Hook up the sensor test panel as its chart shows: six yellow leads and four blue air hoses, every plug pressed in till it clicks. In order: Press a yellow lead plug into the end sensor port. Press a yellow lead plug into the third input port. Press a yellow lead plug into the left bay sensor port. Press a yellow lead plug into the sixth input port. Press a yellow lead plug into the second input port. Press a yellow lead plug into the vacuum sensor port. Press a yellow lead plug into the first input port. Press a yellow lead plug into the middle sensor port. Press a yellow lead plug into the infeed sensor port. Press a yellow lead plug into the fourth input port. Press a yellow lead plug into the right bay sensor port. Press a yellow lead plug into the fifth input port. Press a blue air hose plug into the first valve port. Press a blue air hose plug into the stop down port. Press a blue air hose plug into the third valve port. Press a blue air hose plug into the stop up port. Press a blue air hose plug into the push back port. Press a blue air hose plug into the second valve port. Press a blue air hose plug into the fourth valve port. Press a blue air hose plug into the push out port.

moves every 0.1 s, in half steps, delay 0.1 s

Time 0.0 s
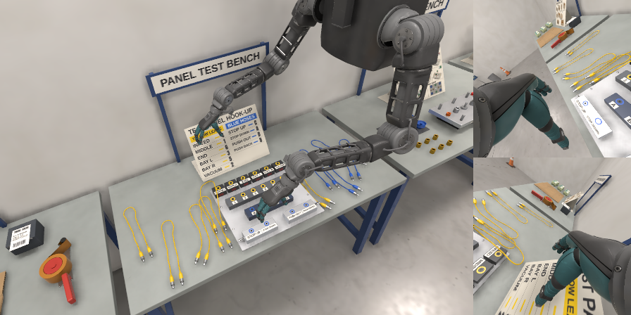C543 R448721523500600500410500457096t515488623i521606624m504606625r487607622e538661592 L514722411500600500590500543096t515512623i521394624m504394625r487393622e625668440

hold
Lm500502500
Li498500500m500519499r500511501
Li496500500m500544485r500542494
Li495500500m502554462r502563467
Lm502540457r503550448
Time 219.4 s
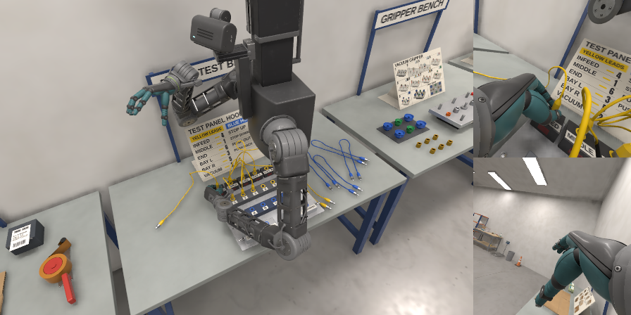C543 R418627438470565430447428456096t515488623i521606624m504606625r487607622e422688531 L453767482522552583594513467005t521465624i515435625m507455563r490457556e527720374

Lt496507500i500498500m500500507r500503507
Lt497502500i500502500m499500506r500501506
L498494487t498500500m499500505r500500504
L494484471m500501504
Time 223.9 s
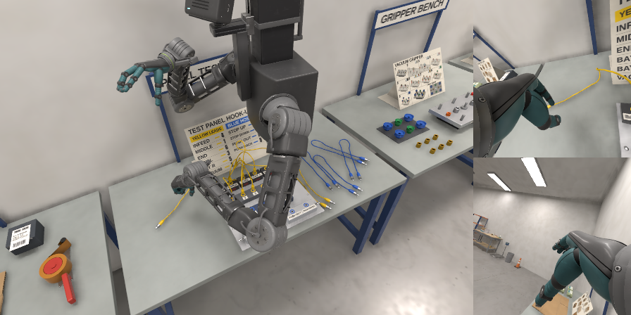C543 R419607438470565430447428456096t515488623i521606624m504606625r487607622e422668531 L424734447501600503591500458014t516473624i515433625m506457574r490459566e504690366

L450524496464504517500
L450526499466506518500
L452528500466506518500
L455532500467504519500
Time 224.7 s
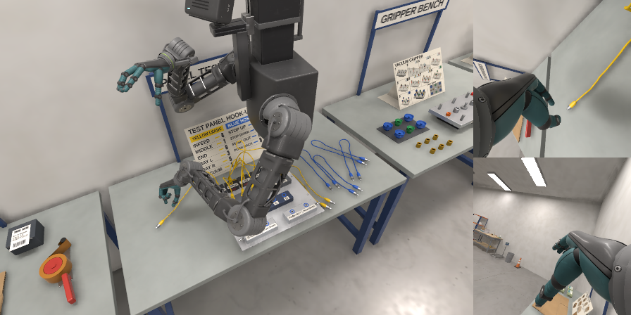C543 R419607438470565430447428456096t515488623i521606624m504606625r487607622e422668531 L402747445475586456587500451014t516473624i515433625m506457574r490459566e489694382

L457556500467506519500
L457562497470504519500
L457568497471504518500
L466564497478504513500
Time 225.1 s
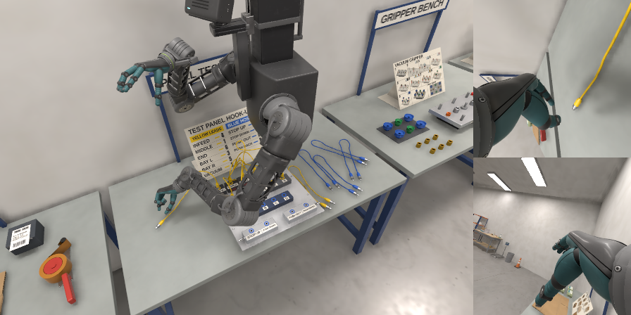C543 R419607438470565430447428456096t515488623i521606624m504606625r487607622e422668531 L392758444463569438586500448014t516473624i515433625m506457574r490459566e485696393

L476554497486504509500
L487536497
L497518497
hold
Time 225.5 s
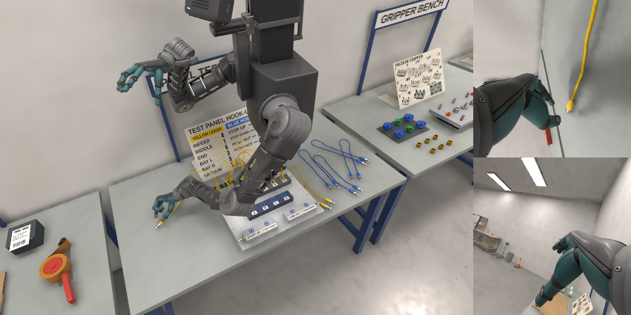C543 R419607438470565430447428456096t515488623i521606624m504606625r487607622e422668531 L386769443457558431584500446014t516473624i515433625m506457574r490459566e482698403

hold
hold
L500522503e494498513
L499542504
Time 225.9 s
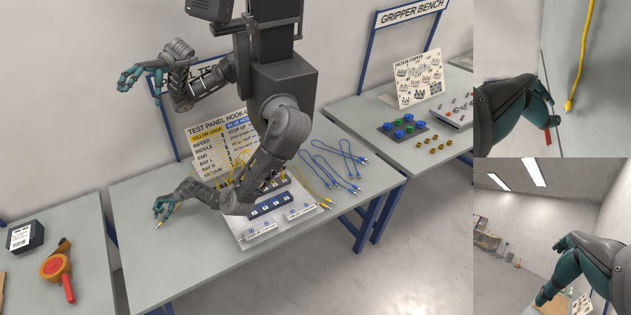C543 R419607438470565430447428456096t515488623i521606624m504606625r487607622e422668531 L386770442456559432584500446014t516473624i515433625m506457574r490459566e482698403

L497542503500502500500
L499532502
L500518497
hold
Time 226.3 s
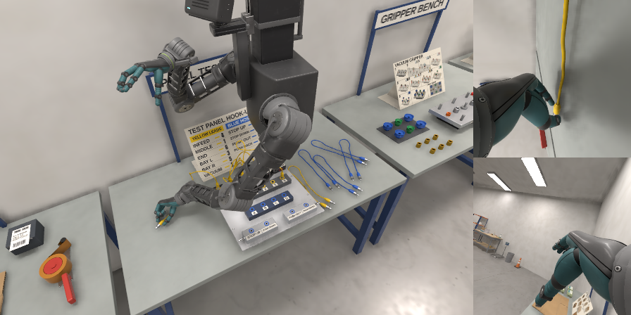C543 R419607438470565430447428456096t515488623i521606624m504606625r487607622e422668531 L386778443456558432584500446014t516473624i515433625m506457574r490459566e481698409

hold
hold
Lt499497500i500505500
hold
Lt499497501i500505500
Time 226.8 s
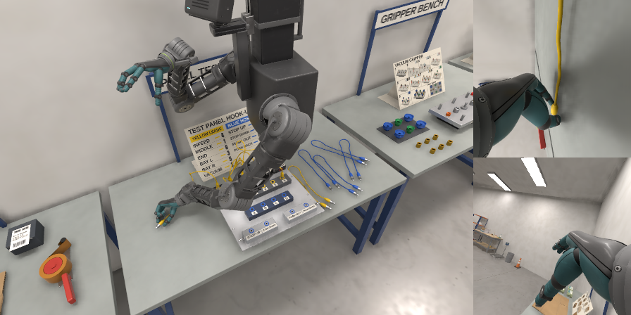C543 R419607438470565430447428456096t515488623i521606624m504606625r487607622e422668531 L386779443456559432584500445011t515472624i516435626m506457574r490459566e481698409

L500502500t500497501i500505500
Lt500496500i500505500
Lt500494500i500506500
Lt500494500i501506500
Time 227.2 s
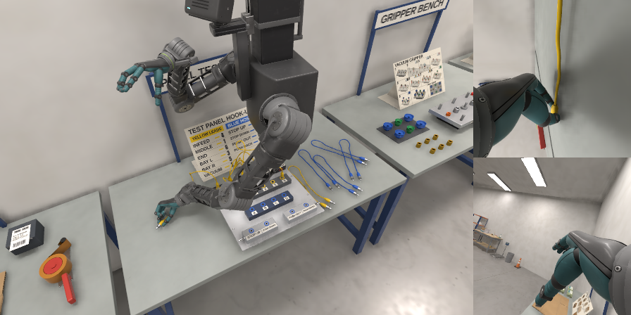C543 R419607438470565430447428456096t515488623i521606624m504606625r487607622e422668531 L385779443456559432584500445005t515468625i516440626m506457574r490459566e481698409

Lt501496499i501505498
L500504500t501490496i502511495m500500497r500500498
Lt501487495i502513494r500500497
Lt501490496i502511496m500500497r500500497
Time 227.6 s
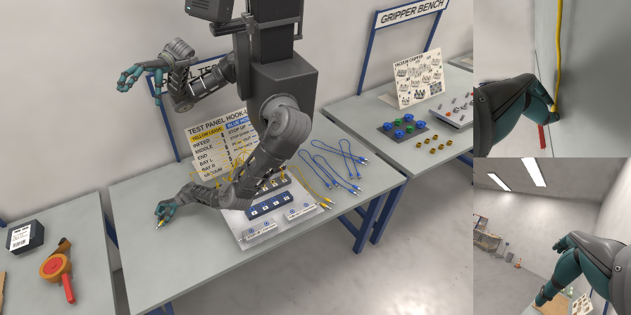C543 R418607438470565430447428456096t515488623i521606624m504606625r487607622e422668531 L385779443456558432584500445003t515467625i516442626m506456574r490459566e481698410

Lt501488496i502512496m500500497r500500497
Lt501487496i502514495m500500497r500500497
Lt502485495i503515494m500500497
L503498500t503481493i504520492m500500497r500499497
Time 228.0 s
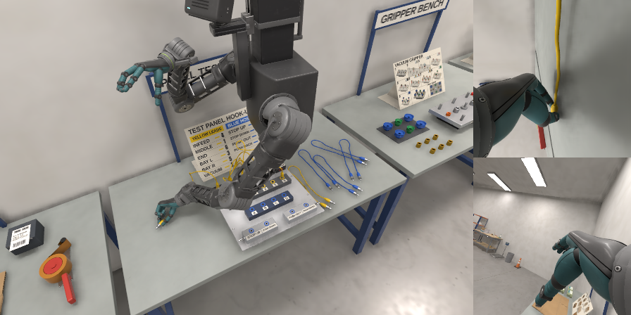C543 R418607438470565430447428456096t515488623i521606624m504606625r487607622e422668531 L385779443456558432584500446002t515466624i516442625m506456570r490459561e481698410

L506478500t503479492i504522491m500500497
L510456501501500498500m500500497r500499497
L517430504507494495500t503482494i500519492m500500497
L527412508514488493500t504484495i501517493m500500497r500499498e510494445
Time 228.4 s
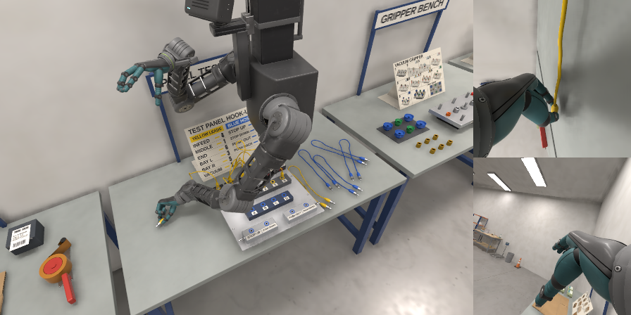C543 R419607438470565430447428456096t515488623i521606624m504606625r487607622e422668531 L387774443456559432584500445001t514466624i518443626m506456566r490458558e482698405

L541406514519484490500t504486496i501514494m500499498e512494450
L546414514520482489500t504484495i501516493r500499499e513498464
L532446509512486492500t504481493i503518492
Lt503478492i502520491
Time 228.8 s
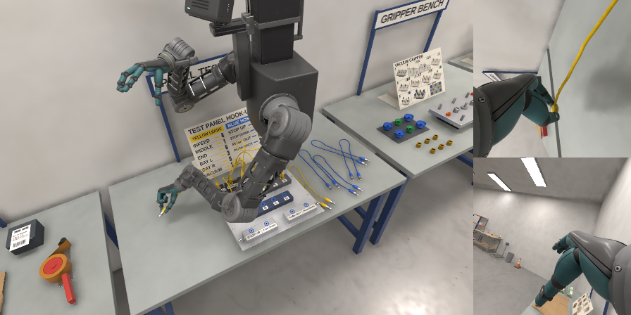C543 R419607438470565430447428456096t515488623i521606624m504606625r487607622e422668531 L395756446467570437589501455003t515467624i517443625m506455563r490457556e485697395

Lt503481493i501518493
Lt503488497i498512496
L500500500t504491497i497510496
L506490502503498500500t504488496i501512495
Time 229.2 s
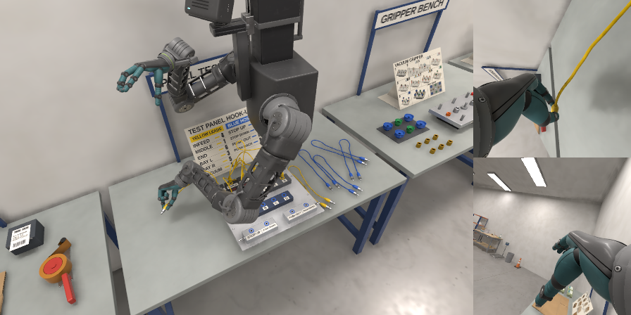C543 R419607438470565430447428456096t515488623i521606624m504606625r487607622e422668531 L396753446470571437590500457003t516466624i516442626m506455563r490457556e485698394

L526458510512490495500t502485495i502514494
L549430516522480490500
L561424519528476490500t501483494i503516494
L566434518529476491500t502480493i504519493
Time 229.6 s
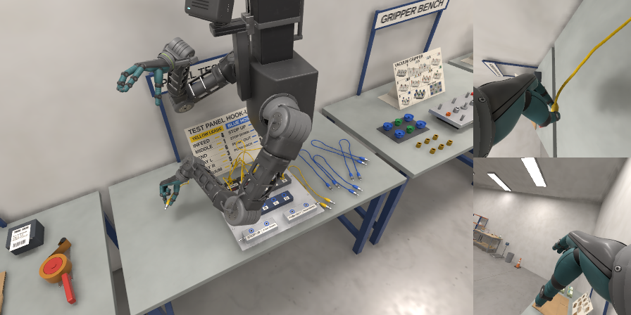C543 R419607438470565430447428456096t515488623i521606624m504606625r487607622e422668531 L404743449479579443594501466003t517467624i516443625m506455563r490457556e489699392

L569446518529476491500t502477491i504522490e527514497
L574460522529474491500t502474489i503526487e530516502
L577474522529474494500t504472488i502529485
L578486520529476494500t505469486i504531483
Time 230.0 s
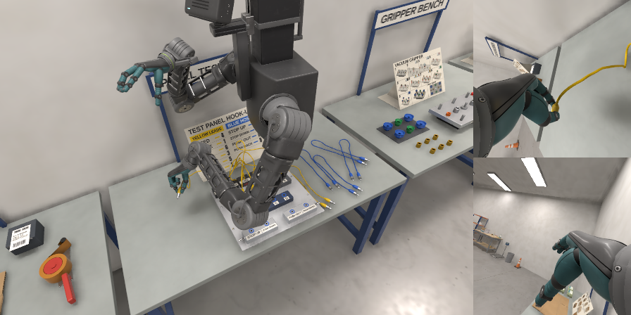C543 R418607438470565430447428456096t515488623i521606624m504606625r487607622e422668531 L420733454493591460599501483002t515466624i517443625m506455563r490457556e497703392

L578494520530476497500
L577498522528476498500t505468485
L579498522530476499500t504476490i504523489m500500499
L581498520530476499500t503484495i502516494r500499499e568514498
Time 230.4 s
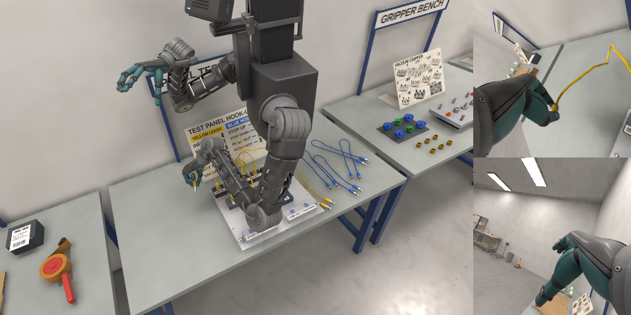C543 R419607438470565430447428456096t515488623i521606624m504606625r487607622e422668531 L437732459500598481600500501002t516466624i516443625m506455563r490457556e510708393

L581500520530476502500t503486496i502514495r500500499e571510495
L579502522529476504500e576506492
L584502520529476504500t502485495e580500490
L584502520529476507500e586494487
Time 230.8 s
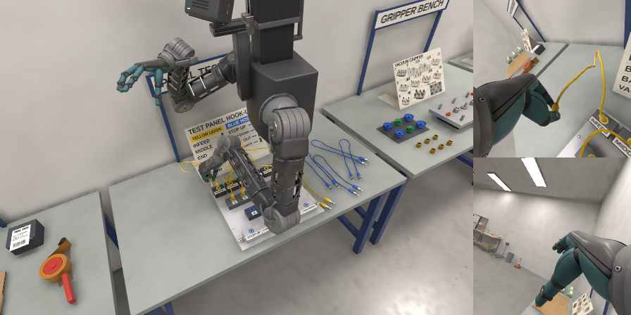C543 R419607438470565430447428456096t515488623i521606624m504606625r487607622e422668531 L452732464500600500599500517003t517466624i516442626m506455562r490457555e522709392

L585504518527476508500e587490486
L587504522529476509500e587484483
L590500525529476509500e584478483
L592500525528476511500e581472483
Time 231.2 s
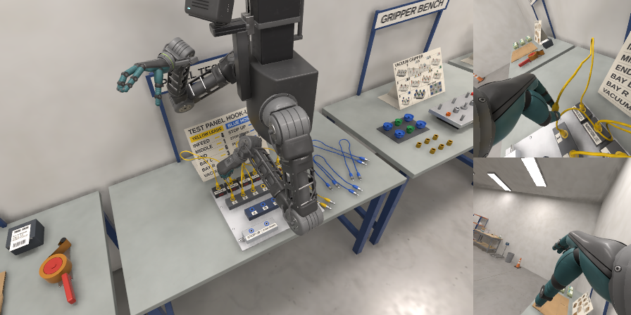C543 R419607438470565430447428456096t515488623i521606624m504606625r487607622e422668531 L470733469492597521594500535002t517466624i516442626m506455562r490457555e541707389

L597500526528476514500t500486495i502516494m500500501r500500501e578468483
L601504527527476515500t500484494i502517493e574466485
L604512527524478515500e565466490
L601526527524478515500t501486495i503515494e554470496
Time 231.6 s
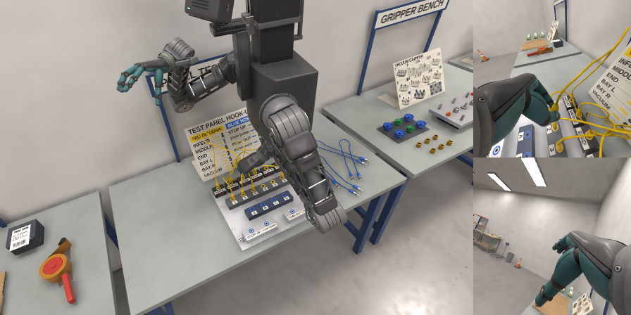C543 R419607438470565430447428456096t515488623i521606624m504606625r487607622e422668531 L490732475477590538586500551002t517466624i516442625m507455563r490457556e558700386

L584554525522480514500e534484503
L561580521518482513500e514498512
L534590513511490509500e497508516
L513586506505496504500t501483495i502516494e491512513
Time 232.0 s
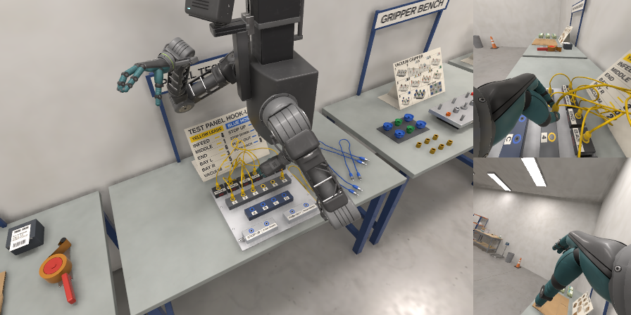C543 R419607438470565430447428456096t515488623i521606624m504606625r487607622e422668531 L508743481462580546577500563003t516467624i517443625m507455563r490457556e566696387

L503574500e488512511
L501556498t502480493i503519492e489510509
L501534498t502477491i504523490
L500514500t501486495i501515494m500500499
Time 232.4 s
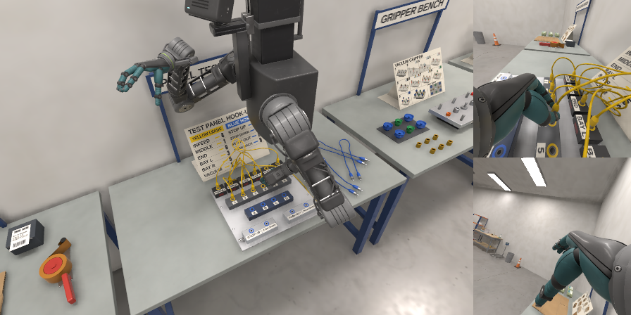C543 R419607438470565430447428456096t515488623i521606624m504606625r487607622e422668531 L510759482459578547576501565002t516466624i517442626m507455563r490457556e563699389

hold
hold
hold
L500500500
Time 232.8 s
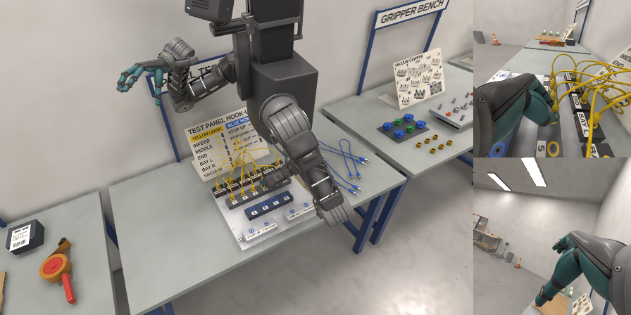C543 R419607438470565430447428456096t515488623i521606624m504606625r487607622e422668531 L510761482460578547576500565003t515467624i516443625m507455562r490457556e563699390

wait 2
L500502500507500504500
L501502498512500508500
L503502497513500509500
L503504497513500509500
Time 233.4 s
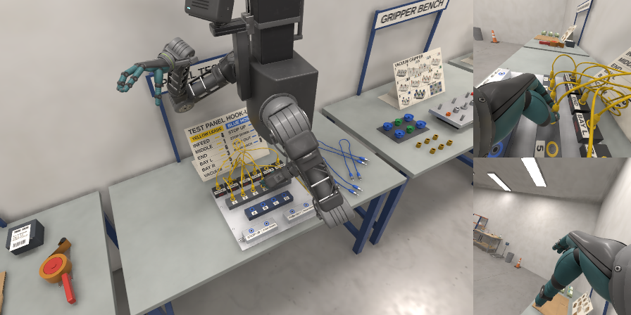C543 R419607438470565430447428456096t515488623i521606624m504606625r487607622e422668531 L510761482457574551576499565003t515467624i516443625m507455562r490457556e563699389

L501506498
L498508499503500503500
L499510502
L499512502
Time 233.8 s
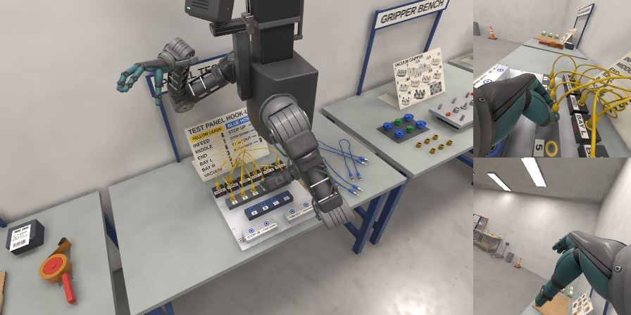C543 R419607438470565430447428456096t515488623i521606624m504606625r487607622e422668531 L510762482454570555576499565003t515467624i516443625m507455562r490457556e562699388

L500510500
Lt502482494i503518493m500500501
Lt503478492i504521491
Lt503475490i505524489
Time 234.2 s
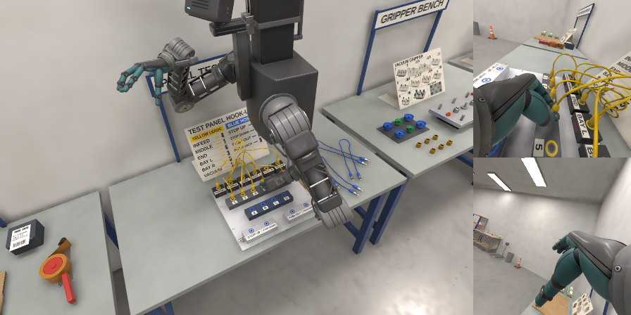C543 R419607438470565430447428456096t515488623i521606624m504606625r487607622e422668531 L510763482454570555576499565002t516466624i516443625m507455562r490457556e561699388

Lt504470487i506529485
L501502498502500501500t504466484i507533482
Li507533481
L504504498500500506500
L506506500499500507500
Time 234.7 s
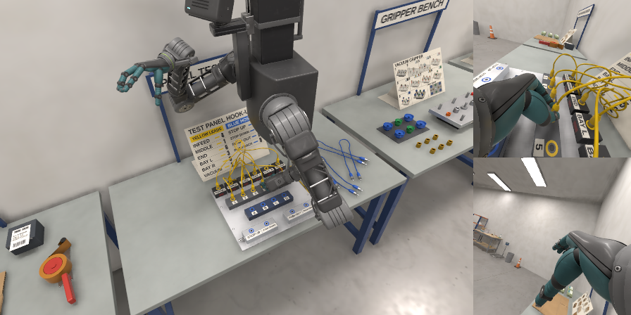C543 R419607438470565430447428456096t515488623i521606624m504606625r487607622e422668531 L510763482454569556576499565002t516466624i516443625m507455563r490457556e561699388

L506508500496500507500
L506512500495500506500
L506518500493500505500
L507522498492500506500
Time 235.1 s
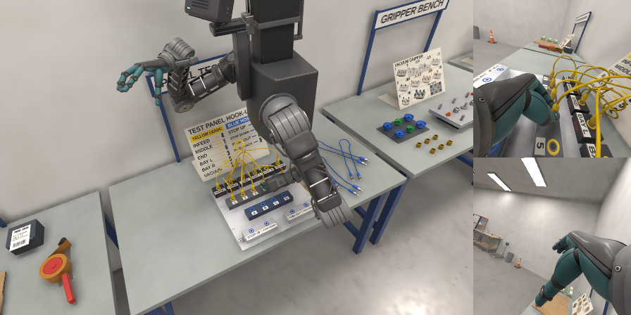C543 R419607438470565430447428456096t515488623i521606624m504606625r487607622e422668531 L511764482450567554576504565001t517466624i516443625m507455563r490457556e561700389

L507524498493502505500
L507524498496502502500
L507524498
L503518500
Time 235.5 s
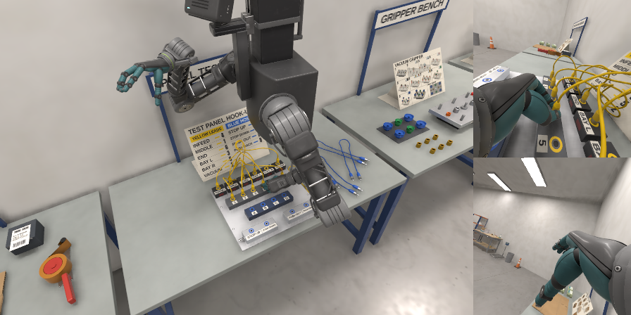C543 R418607438470565430447428456096t515488623i521606624m504606625r487607622e422668531 L511766481447566553576510564001t521464624i516442625m507455563r490457556e561701391

L500508500502500491500
L497500500506500487500
L497500500506500490500
hold
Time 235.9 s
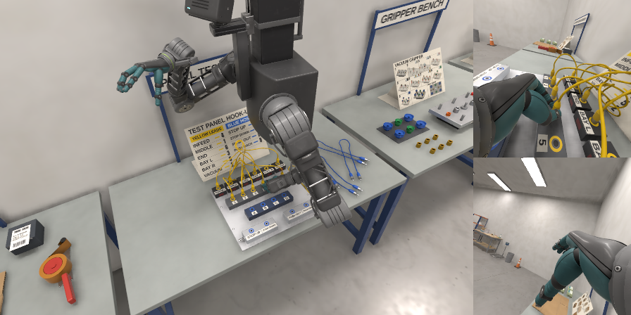C543 R419608438470565430447428456096t515488623i521606624m504606625r487607622e422668531 L511766481450567554576505564001t521464624i516442625m507455563r490457556e561700390

L499502502
Lt500467483
L500500500500500500500
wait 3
Lt501472487i506529485
L500502500t500488496i502513496
Lt500501500i500499500
L499504502t500503500i500497500
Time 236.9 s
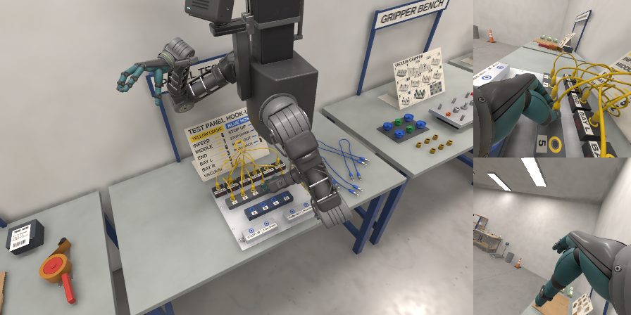C543 R419607438470565430447428456096t515488623i521606624m504606625r487607622e422668531 L511766481451567555576503564001t520465624i516442625m507455563r490457556e561700389

Lt500504500i500496500
Lt497508500i499492499m500502503r500502504
Lt496507500m500502505r500501505
Lt496504500i499496500m500501507r500501505
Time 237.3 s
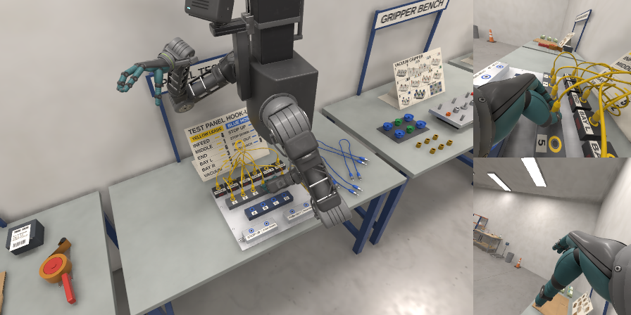C543 R419607438470565430447428456096t515488623i521606624m504606625r487607622e422668531 L511767482451567555576503564011t519472624i515435625m507456565r490458558e561700390

L501498498r500501505
L509486489r500501505
L520470477498500499500t499500500m500500502r500501504
L525454471494500495500m500500502
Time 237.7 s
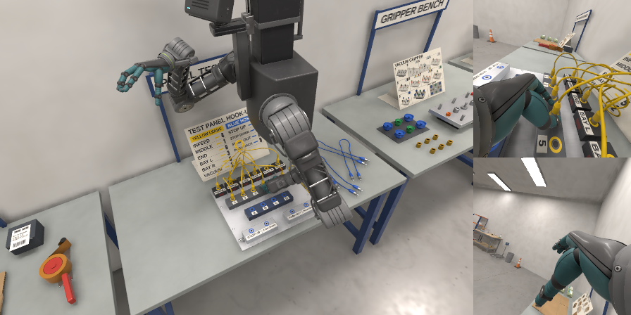C543 R418607438470565430447428456096t515488623i521606624m504606625r487607622e422668531 L512764480451568555576503564015t516474624i515432625m507457570r490459565e562698387

L524444473486498488500m500500502
L517446480482498481500m499500502
L509454489476500476500
L504460495471500475500m500499502
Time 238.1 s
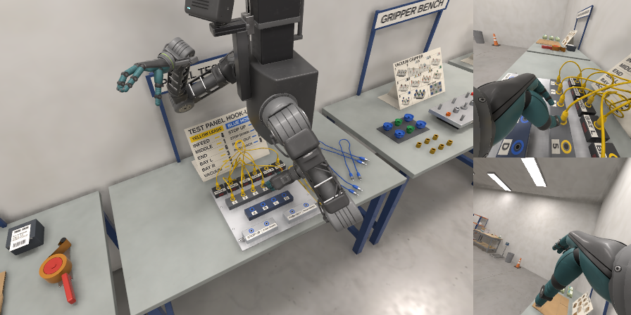C543 R419607438470565430447428456096t515488623i521606624m504606625r487607622e422668531 L516755475457576549576502565015t515474624i515432625m507457573r490460566e566693382

L503460500471498475500
L502462501471498475500e516506533
L497462500471500475500e513512540
L496458502471500475500
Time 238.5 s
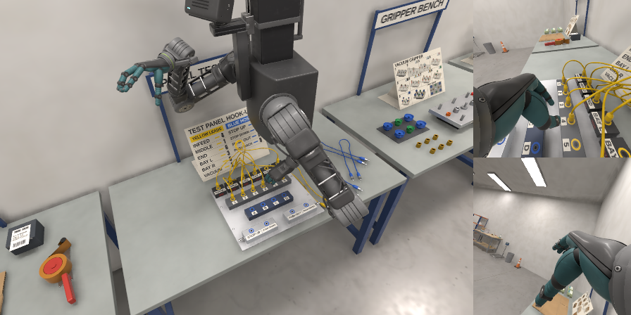C543 R419607438470565430447428456096t515488623i521606624m504606625r487607622e422668531 L518746473475593528576501565015t515474624i515432625m507456574r490460566e572694389

L497456503473500474500
L500468503482500481500
hold
L500498497497500500500
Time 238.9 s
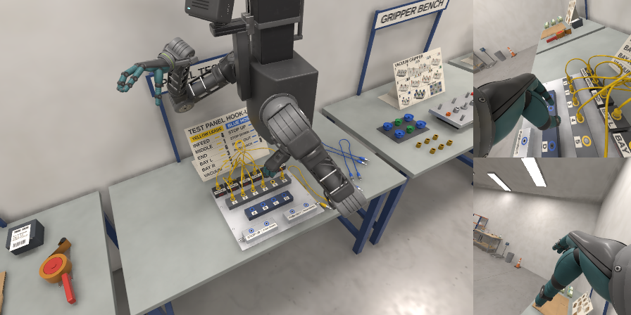C543 R419607438470565430447428456096t515488623i521606624m504606625r487607622e422668531 L518739474489598514576499565015t515474624i515432625m507456574r490460566e574695397

L500500500
hold
R500492500e500492500 L499492502e497494500
R500476500e500476500 L500476500e497478500
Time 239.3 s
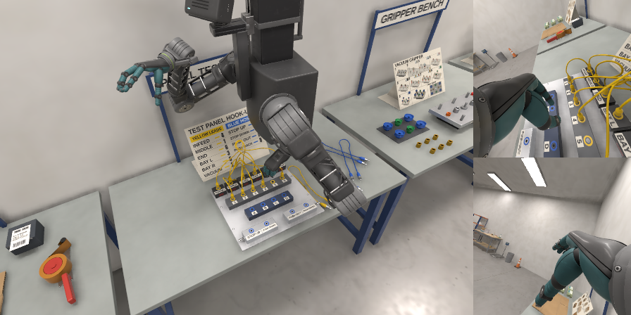C543 R419607438470565430447428456096t515488623i521606624m504606625r487607622e422668531 L518738473490599512576500565015t515474624i515432625m507456574r490460566e575695398

R500462500e500462500 L500462500e500462500
R500458500e500458500 L500458500e500456500
R500462500e502462501 L500462500e498458499
R500476500e502474501 L500476500e498472499
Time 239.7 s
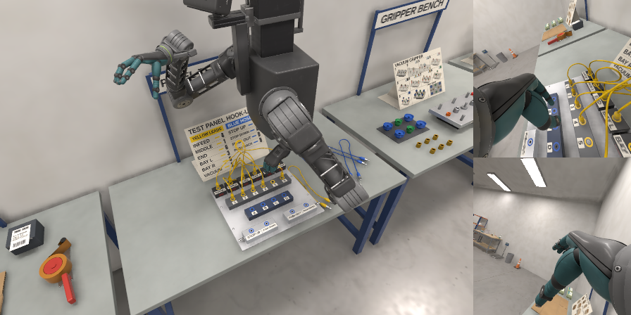C543 R419600438470565430447428456096t515488623i521606624m504606625r487607622e422661531 L518731473489599513576500565015t515474624i515432625m507456574r490460566e574688398

R500492500
hold
hold
hold
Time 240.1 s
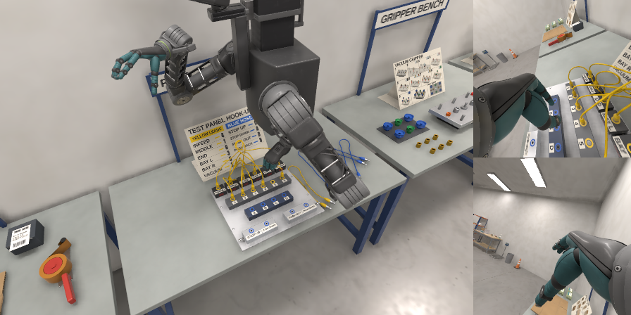C543 R419597438470565430447428456096t515488623i521606624m504606625r487607622e422658531 L518728473489599513576500565015t515474624i515432625m507456574r490460566e574685398

hold
B499499502
B497499508
B494499517
B491499526
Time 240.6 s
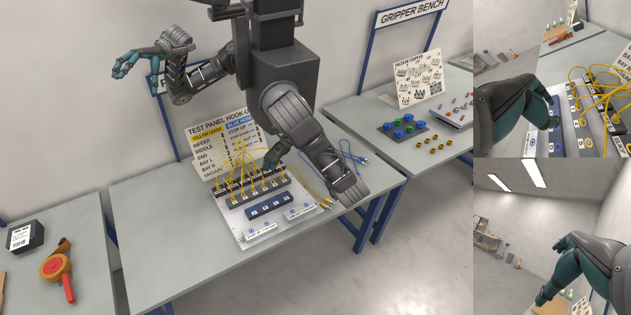C543 R419597437471565430447428456096t515488623i521606624m504606625r487607622e422658531 L518728474489599513576500565015t515474624i515432625m507456574r490460566e575685399

B487498535
B484498544
B480498552
B477498559
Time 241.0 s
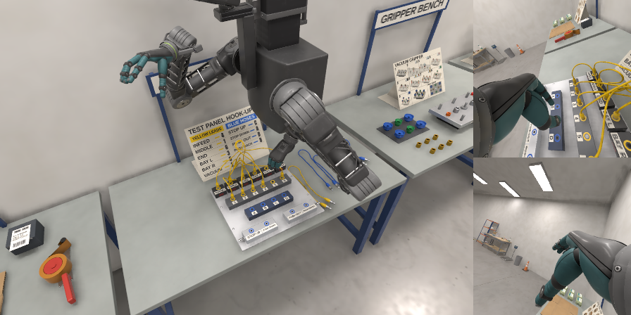C543 R429597430478565427452428450096t515488623i521606624m504606625r487607622e422658523 L524728476488599511569500573015t515474624i515432625m507456574r490460566e588685407

B475499566
B472501571
B470503575
B469504578
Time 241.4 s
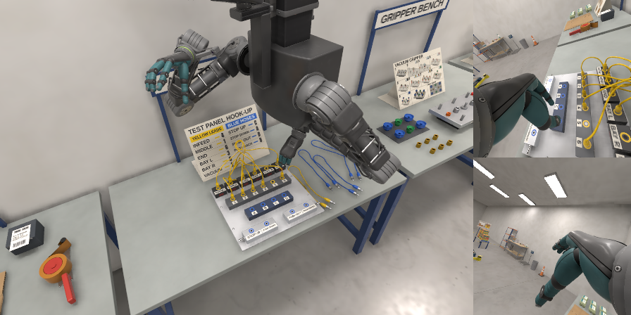C543 R451597416492565424462428442096t515488623i521606624m504606625r487607622e426658507 L535728480486599509553500584015t515474624i515432625m507456574r490460566e612685425

B468506581
B468508582
B468510582
B469512581
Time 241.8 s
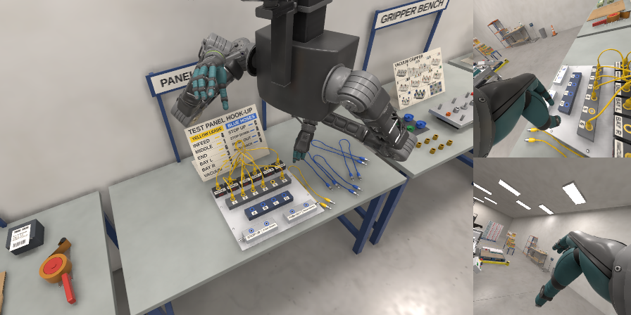C543 R488597403513565425479428434096t515488623i521606624m504606625r487607622e442658481 L552728487484599505529500596015t515474624i515432625m507456574r490460566e643685458

B471514578
B474514575
B477514570
B480514565
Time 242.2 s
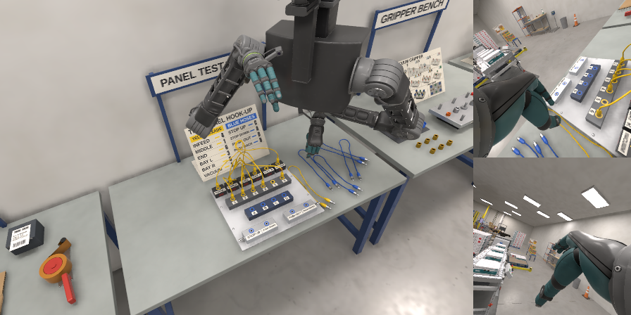C543 R523597397530565430495428431096t515488623i521606624m504606625r487607622e460658462 L566728493484599501506500600015t515474624i515432625m507456574r490460566e661685485

B483514559
B485513551
B488511543
B491509535
